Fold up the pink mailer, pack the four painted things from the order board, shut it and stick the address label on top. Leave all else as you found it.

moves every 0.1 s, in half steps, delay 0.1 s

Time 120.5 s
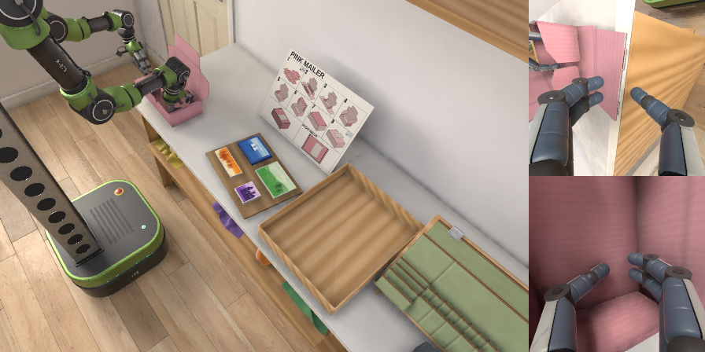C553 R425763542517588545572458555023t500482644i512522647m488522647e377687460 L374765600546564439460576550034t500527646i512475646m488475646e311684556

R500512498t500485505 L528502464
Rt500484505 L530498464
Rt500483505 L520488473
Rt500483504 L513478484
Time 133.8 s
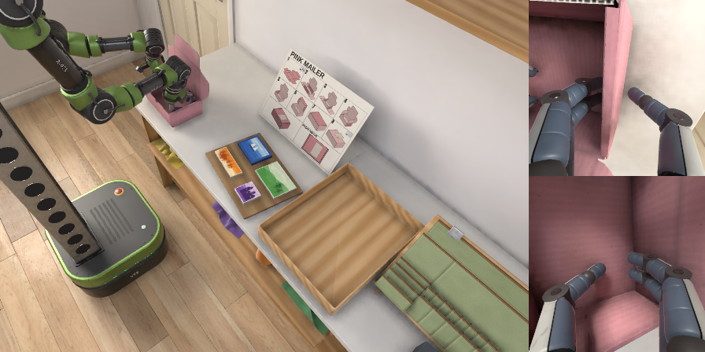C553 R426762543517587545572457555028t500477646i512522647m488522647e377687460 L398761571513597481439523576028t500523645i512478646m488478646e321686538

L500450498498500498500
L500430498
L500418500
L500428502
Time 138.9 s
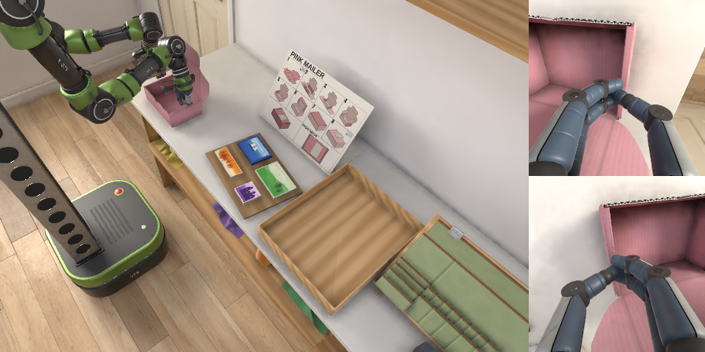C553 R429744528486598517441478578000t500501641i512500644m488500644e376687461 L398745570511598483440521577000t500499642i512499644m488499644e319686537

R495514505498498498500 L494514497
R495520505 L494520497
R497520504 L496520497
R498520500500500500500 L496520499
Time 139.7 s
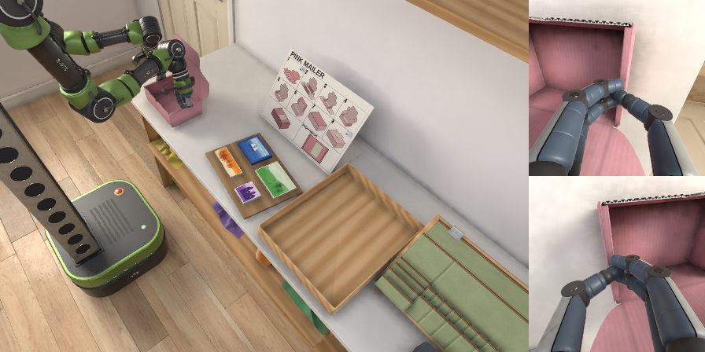C553 R429748529487598517440479577000t500501641i512500644m488500644e377687461 L397748570512598483440521577000t500499642i512500644m488500644e319686537

R505532493t500512493i500489495m500489495 L493534505t500484490i500514493m500514493
R505534493t500509496i500492497m500492497 L493534505500498502500i500515493
R505534493t500505498i500494498m500494498 L493536505t500483489i500516493m500516492
R503534494t500501501i500497500m500497500 Li500517493
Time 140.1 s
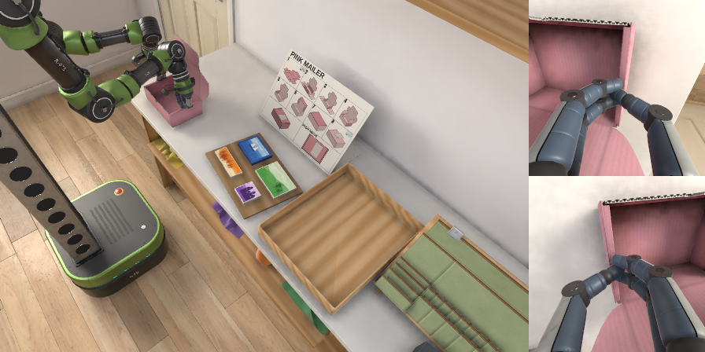C553 R429749529487598518440478577000t500501642i512502644m488502644e377687462 L397749570513598483440522577000t500499641i512498643m488498644e319686537

Rt500498502i500498501m500498501 Lt500482488m500517491
Li500518492
Ri500497500 Lt500485491i500515494m500515493
Rm500496500 Lt500489494i500512496m500512496
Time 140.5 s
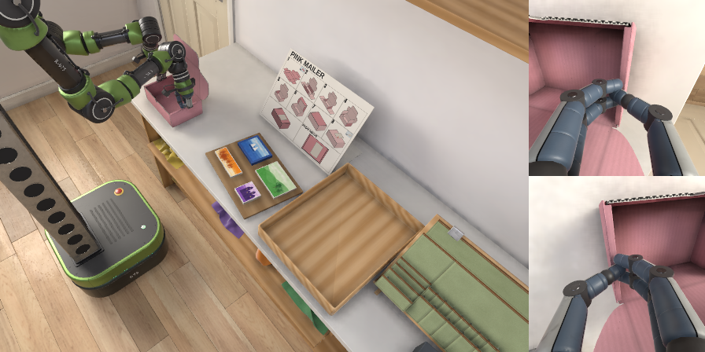C553 R429749529487598518440478577000t500503641i512505646m488504645e377687462 L398749570513598483440522577000t500498641i512498643m488499643e319686537

Lt500493497i500509498m500509498
R499528496 L493528503t500496499i500506500m500506499
R498520498 L496520501t500500501i500503501m500503500
R496510499 L496512497t500502502i500501502m500501501
R493502503 L499504496i500502501
R493492503 L499494494
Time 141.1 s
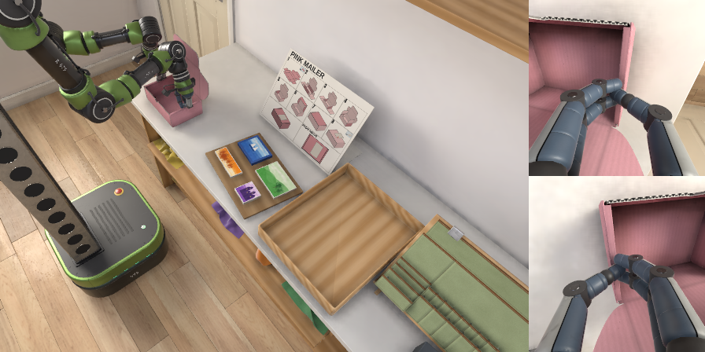C553 R429749529487598517440479577000t500502642i512505646m488504646e377687462 L397749570513598483439521577000t500499642i512497645m488497645e319686537

R493484503t500498501 L499484494
R496474501t500498501i500497499m500497499 L497474493
R496466497 L497466495
R497468495t500501500i500497499m500497499 L497468495
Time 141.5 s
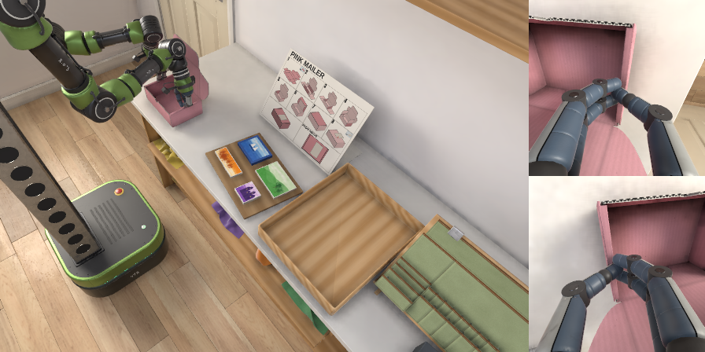C553 R429747530487598516441479578000t500499643i512503646m488503646e377687462 L398747569512598483439521577000t500501644i512497646m488497646e319687537

Lm500503499
Li500503499
Lt500498500
Rm500498499
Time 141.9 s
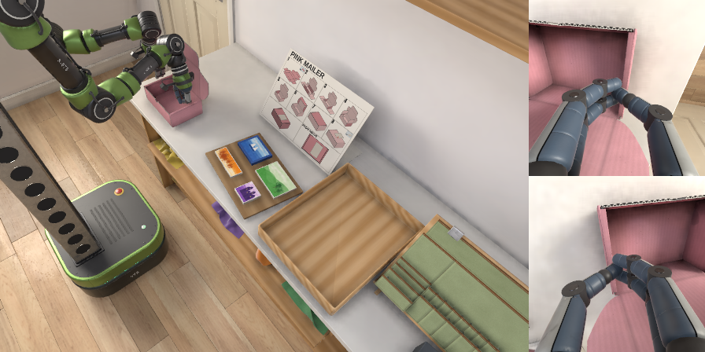C553 R428743529487598516441479578000t500499644i512503646m488503646e377687461 L397743569512598483439521577000t500502644i512497646m488497646e318686537

R498500500 Lt500499500
Rm500497499 Lt500501501i500501500m500501500
Lt500502501i500500499m500500499
L498500500t500503501i500500499m500500499
Lt500503501i500499500m500499500
Lt500498498i500504498m500504498
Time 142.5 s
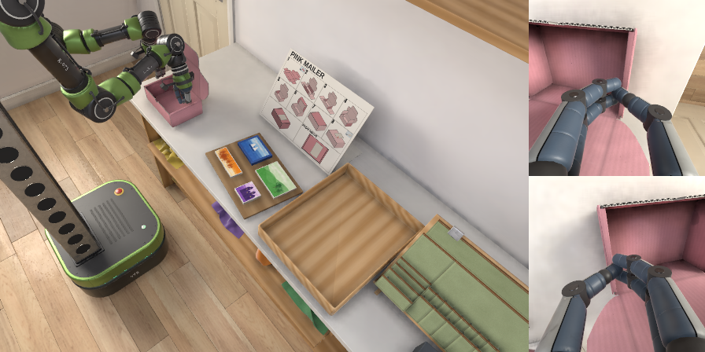C553 R428743529487598516441479578000t500499644i512503646m488503646e377687461 L397743569512598483439521577000t500502644i512496646m488496646e319686537

Lt500494496i500507497m500507497
Rm500497498 Lt500493497m500508497
Ri500497498 Lt500490495i500510496m500510496
Rt500502499i500496498
Rt500504498i500495498m500495498 Lt500496498i500505498m500505498
Rt500505497i500494497m500494497 Lt500498499i500503498m500503498
Rt500506497i500493497m500493497
Lt500496498i500505498m500505498
Rt500507496i500492496m500492496 Lt500492496i500508496m500508496
Lt500491495i500509496m500509496
Ri500492496 Lt500493496i500507496m500507496
Rt500509495i500490495m500490495 Lt500492496i500508496m500508496
Rt500511494i500489494m500489494 Lt500491495i500509495m500509495
Lt500489494i500511495m500511495
Rt500512493i500489494m500489494 Lt500488493m500511494
Rt500513493i500488494m500488494 Lt500487493i500512494m500512494
Ri500487494 Lt500489494i500510495m500510495
Rt500513493
Rt500510495i500490495m500490495 Lt500490495i500509495m500509495
Rt500507496i500493496m500493496 Lm500510495
Rt500506497i500493497m500493497 Lm500509495
Lt500490495
Rt500508496i500491496m500491496 Lt500491495i500509496m500509496
Rt500506497i500493496m500493496
Rt500505498i500494497m500494497
Lt500493496i500508496m500508496
Rt500507496i500493496m500493496 Lt500494497i500507497m500507497
Rt500506497i500493497m500493497 Lt500493497
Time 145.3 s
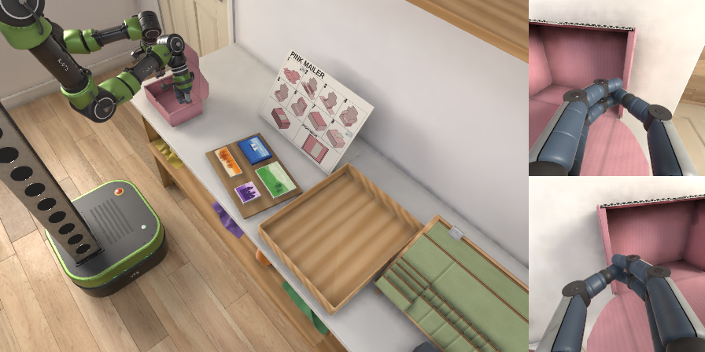C553 R429743529487598516441479578000t500499644i512503646m488502646e377687461 L397743569512598483439521577000t500500643i512499645m488499645e319686537

Lt500492496i500508496m500508496
Rt500508496i500491496m500491496 Lt500494497i500506497m500506497
Rt500505498i500493497m500493497 Lt500497499i500504498m500504498
Rt500504498i500494497m500494497 Lt500496498m500505497
Ri500495498m500495498 Li500505497
Rt500503499i500496498m500496498
Ri500495498m500495498 Lt500493496i500507496m500507496
Rt500502499i500496498m500496498 Lt500490494i500510495m500510495
Rt500501500i500498499m500498499 Lt500489494i500511495m500511495
Rt500499500 Lt500487492i500513493m500513493
Rt500501499i500497498m500497498 Lt500487493i500512494m500512494
R502496484t500498500i500500499m500500499 L485496508t500490494i500509495m500509495
R514488452t500480505i500518503m500518503 L451488531t500504500i500496499m500496499
R527484419t500454505i500539504m500539504 L419480550500496498500t500524503i500480501m500480501
R543482406500502498500t500449504i500553501m500553501 L402478556497484495500t500529503i500474501m500474501
R557486408499504496500t500464499i500541498 L406482546495472493500
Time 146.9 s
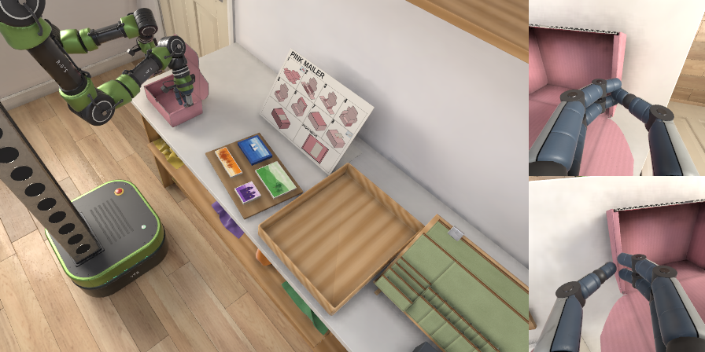C553 R431742523487598516441479578017t500482648i512516649m488516649e375688458 L392742573512598483439521576000t500503642i512495645m488495645e314687537

R575494419497504493500t500478496i500525496m500525496 L422488530493462491500t500518501i500482501m500482501
R590504431495506491500 L438492519494458489500t500509500
R600512443493506491500i500504499m500504499 L452496511494456489500
R605514450494508489500 L459498506494456489500
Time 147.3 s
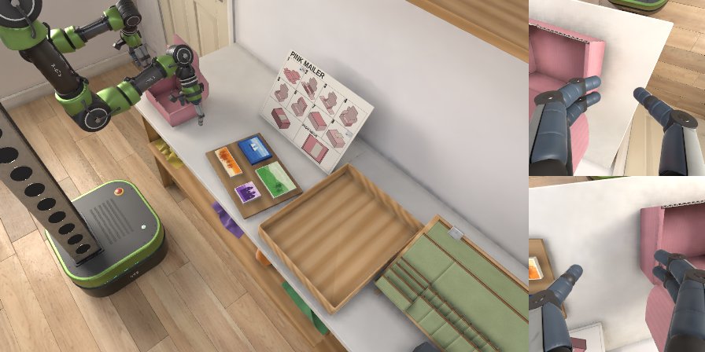C553 R442741509489598516442481579096t500443646i512557647m488557647e375689454 L378739580521596483427527563045t500532646i512470647m488470647e304689534

R604514454494508489500t500499500 L459498502492456489500
R604512456494508487500 L459498502492456489500
R604510458496508487500 L461496502492458489500
R604510458496508487500 L462498500492458489500
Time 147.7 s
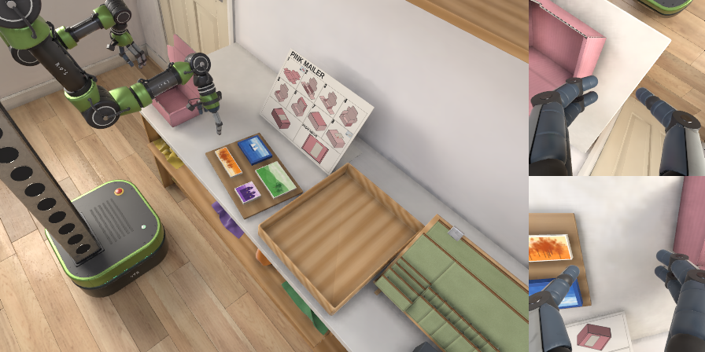C553 R458743502494599513444486582100t500441645i512558647m488558647e382687457 L372739581530594485417534544049t500534645i512467647m488467647e298690531

R606510456494508489500 L464498500492456489500
R604510456494508489500 L463498502494456489500
R604512454494508489500 L463498502494456489500
R604512454496508487500 L461498504494456489500
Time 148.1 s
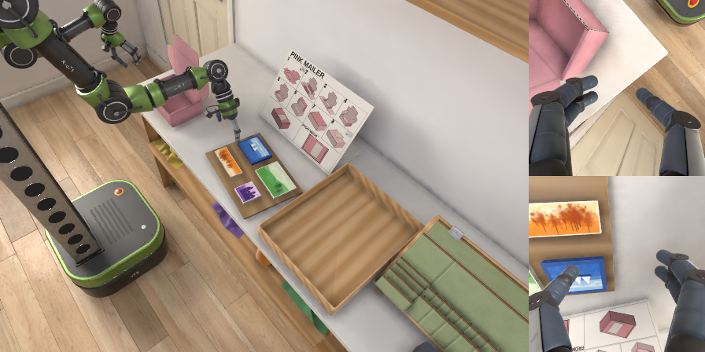C553 R478745494502599510448492585100t500441645i512558647m488558647e392684460 L365739581541591490411542518049t500534645i512467647m488467647e292690527

R602510455496508487500 L459498502492456489500
R589506461496506489500 L465496501493462491500
R557502474 L476498498495474493500
R528500486 L488498500
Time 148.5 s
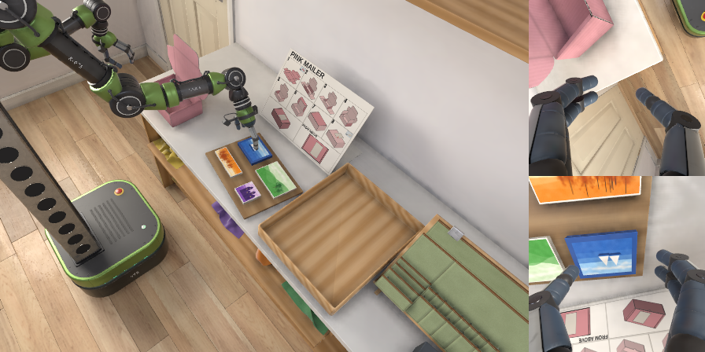C553 R495747487508599507451498587100t500441645i512558647m488558647e404679462 L359738582548588497412548494049t500534645i512467647m488467647e288689522

R507500495498502498500
hold
hold
hold
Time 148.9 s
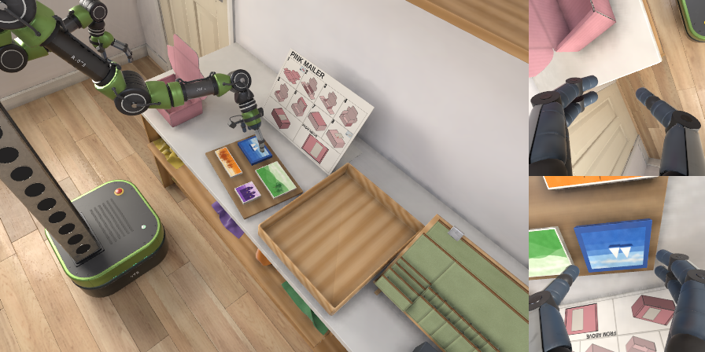C553 R499748485510599506452499588100t500441645i512558647m488558647e406678462 L358738582549587499414549488049t500534645i512467647m488467647e287689520

Rt500495499i500505499m500505499
R498498500t500481496i500519496m500519496
Rt500467489i500530491m500530491
Rt500466485i500537484m500537484
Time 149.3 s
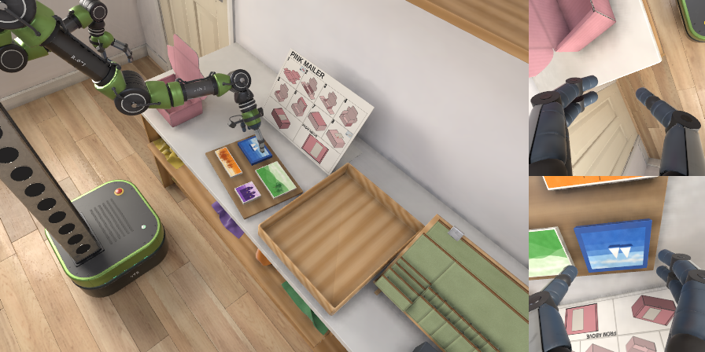C553 R499748485510599506452500588111t500435644i512564646m488564646e406678462 L358738582549587499414549488049t500534645i512467647m488467647e287689520

Rt500474486i500528485m500528485
Rt500485490
hold
hold
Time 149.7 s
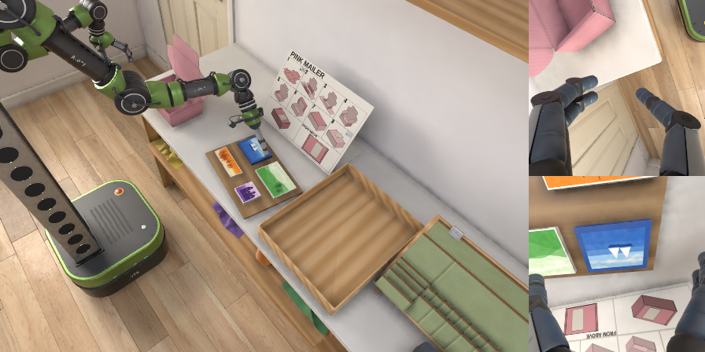C553 R499748485510599506452500588126t500399629i512600631m488600631e406678462 L358738582549587499414549488049t500534645i512467647m488467647e287689521

R500524498t500502501i500498501m500498501
R503550496t500512508i500488507m500488507
R505564495t500513509i500488508m500488508
R505562497i500488508m500488508
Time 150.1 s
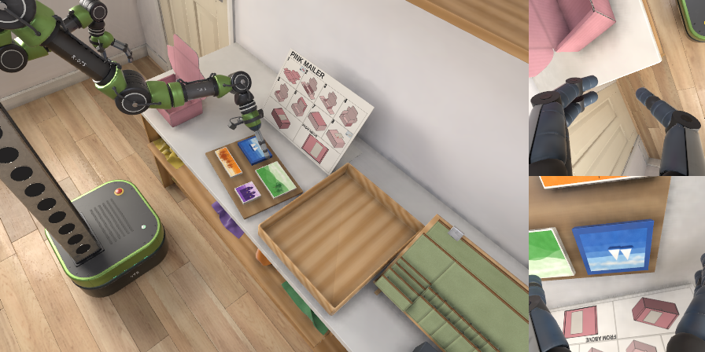C553 R499751485510599506452499588126t500400630i512598631m488598631e407677463 L358738582549587499414549488049t500534645i512467647m488467647e287689521

R503548496t500509506i500489507m500490507
R498536498t500514509i500487508m500487508
R496520497t500513508i500488507m500487507
Rt500507503i500494503m500493503
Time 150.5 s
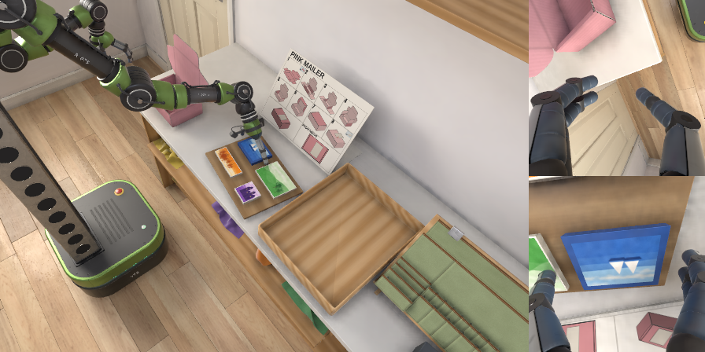C553 R500760485510599506452499588126t500414639i512584641m488584641e411675464 L358738582549587499414549488049t500534645i512467647m488467647e287689521

Rt500502501i500498501m500497501
Rt500506503i500497501m500498501
Rt500519507i500488504m500488504
Rt500532509i500478507m500478507
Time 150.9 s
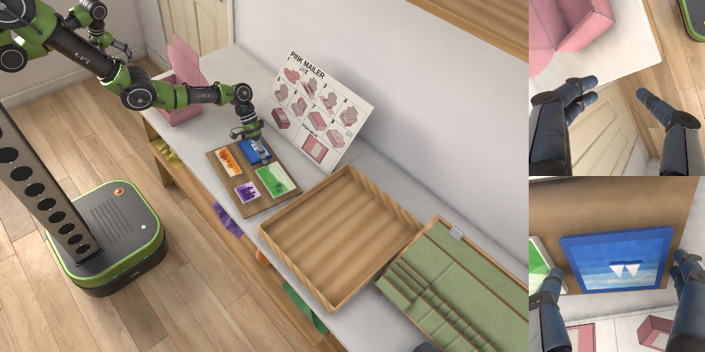C553 R500761485510599505452500588126t500420643i512577644m488577644e411675464 L358738582549587499414549488049t500534645i512467647m488467647e287689520

Rt500501501i500501501m500501501
R500498500t500495498i500502499m500502499
Rt500499499i500497500m500497500
Rt500510502i500490502m500490502
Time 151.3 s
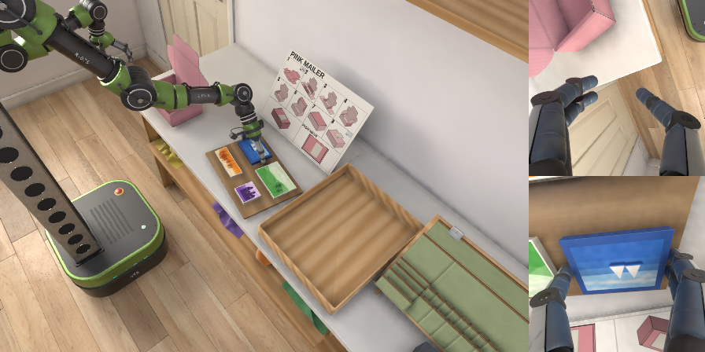C553 R500762485510599506452500588124t500430647i512571647m488571648e411675464 L358738582549587499414549488049t500534645i512467647m488467647e287689521

Rt500514503i500489502m500489502
Ri500490502
Ri500490502m500490502
R498490500t500511502i500490502
R498478500
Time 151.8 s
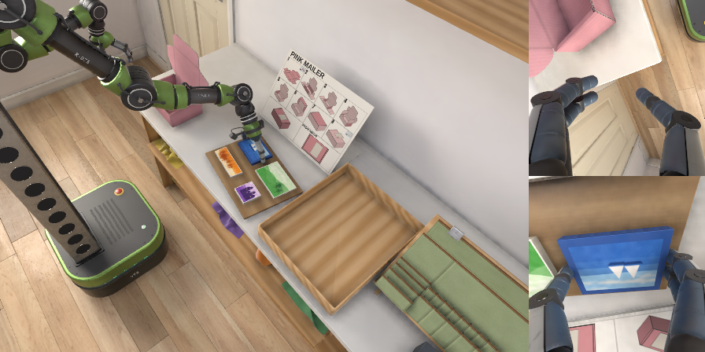C553 R500762485510599506452499588116t500434647i512567648m488567648e411675464 L358738582549587499414549488049t500534645i512467647m488467647e287689520

R496458501
R493438503
R476426508500498500500
R445426516500496500500
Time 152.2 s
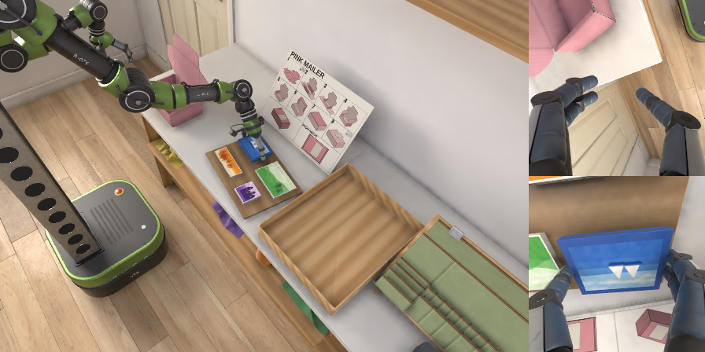C553 R500756485510599506452500588116t500434647i512567648m488567648e409677463 L358738582549587499414549488049t500534645i512467647m488467647e287689520

R413440525500492500500
R388460533500490500500
R373476537500490500500
R364484539500490500500
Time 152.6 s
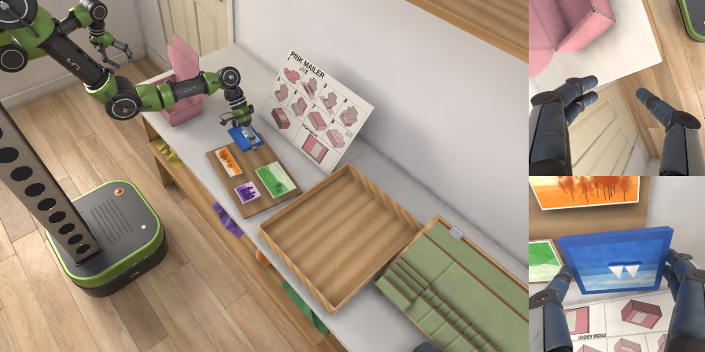C553 R488746488510599506449500586116t500434647i512567648m488567648e396683460 L358738582549587499414549488049t500534645i512467647m488467647e287689520

R362486541500490500500
R362484541500490500500
R364486541502490502500
R368488544502490502500
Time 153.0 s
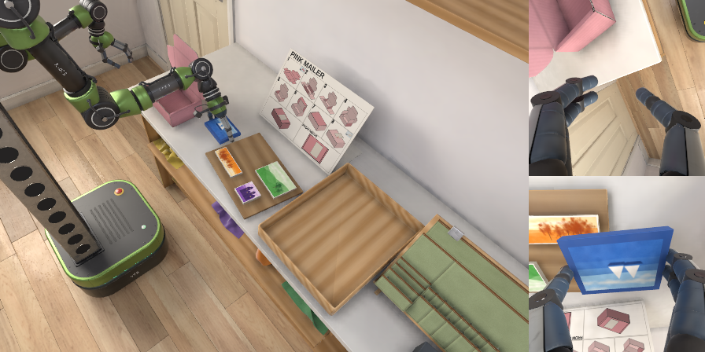C553 R466743495510599507444500583116t500434647i512567648m488567648e380688455 L358738582549587499414549488049t500534645i512467647m488467647e287689521

R373492551502490502500
R379494564500490502500
R390498580
R404498596
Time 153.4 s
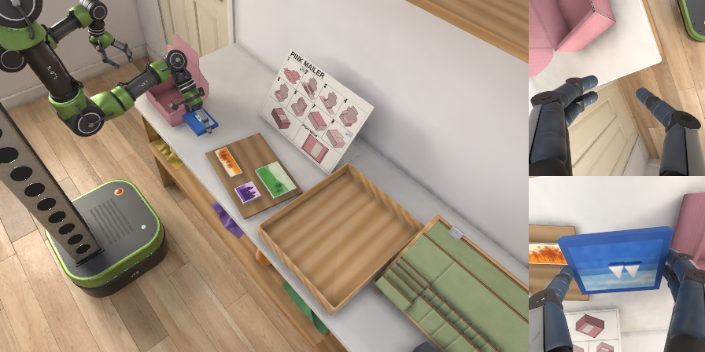C553 R445742504510599507440500580116t500434647i512567648m488567648e370689449 L358738582549587499414549488049t500534645i512467647m488467647e287689521

R414500608
R421500617
R423500619
R424500622
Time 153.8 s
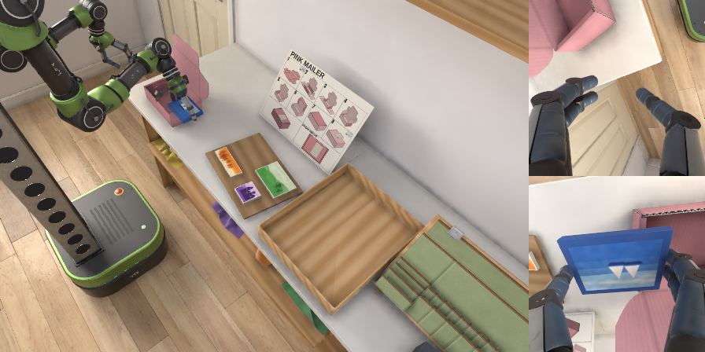C553 R430742520509599507439500579116t500434647i512567648m488567648e371689454 L358738582549587499414549488049t500534645i512467647m488467647e287689521

R425504620 L498498498
R427510618
R438534596
R460568561
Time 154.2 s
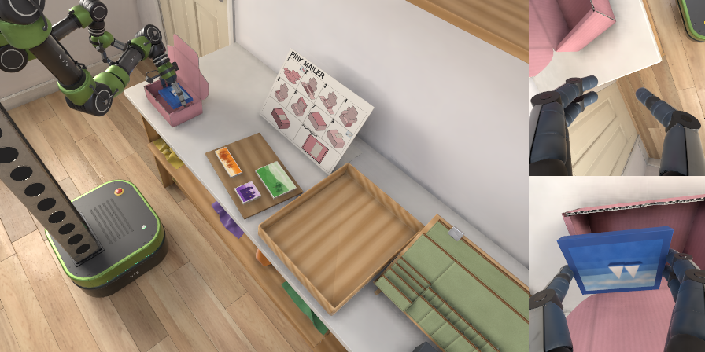C553 R417743541509599507439500579116t500434647i512567647m488567648e373686468 L358738582549587499414549488049t500534645i512467647m488467647e287689521

R480590527
R493592507
R498578500
R498558500
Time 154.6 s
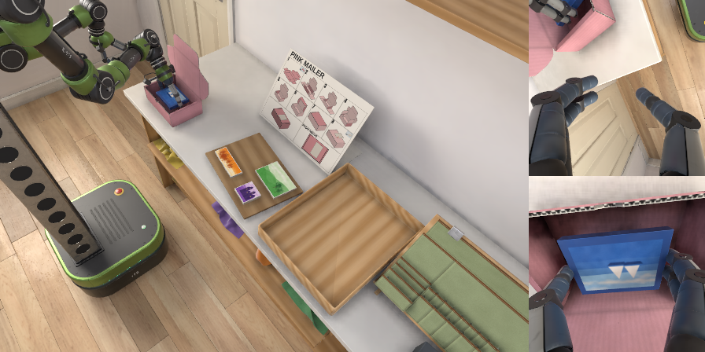C553 R412756549509599507439500579116t500434647i512567647m488567648e374683476 L358738582549587499414549488049t500534645i512467647m488467647e287689521

R498538500
hold
hold
R500500498
